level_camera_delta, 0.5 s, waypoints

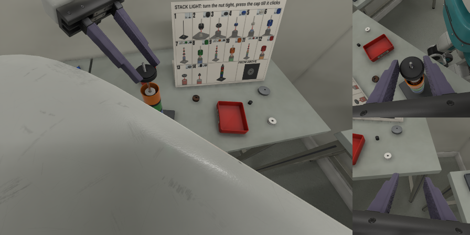R 457 302 77, 4 70 71, 100 0 -5, 50. L -69 203 240, 59 71 -38, -54 0 -84, 49. Base. Head 35 60. Camera 469, 0 87 50, 100 0 0

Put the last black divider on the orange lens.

R500500500501500499500 L499529500500499500496 B500500500
